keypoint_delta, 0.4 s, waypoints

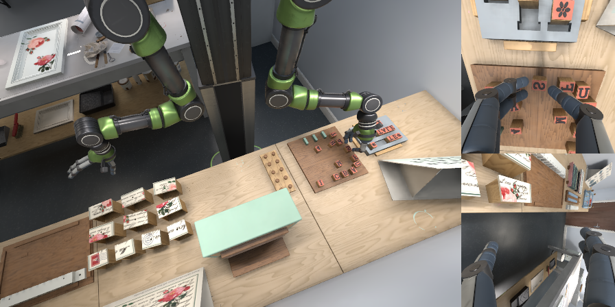R -625 717 306, -67 65 -36, -57 -76 -31, 126, tips 0 -75 146, 12 74 147, -12 74 147. L 482 884 468, -1 100 3, 28 3 -96, 31, tips 0 24 145, 12 -23 147, -12 -23 147. Base. Camera 1799, -9 89 45, 100 10 0

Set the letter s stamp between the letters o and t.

R500500500i500500500m500500500 L499524493497501501495498510t500500500i500501500m500500500 B500500500
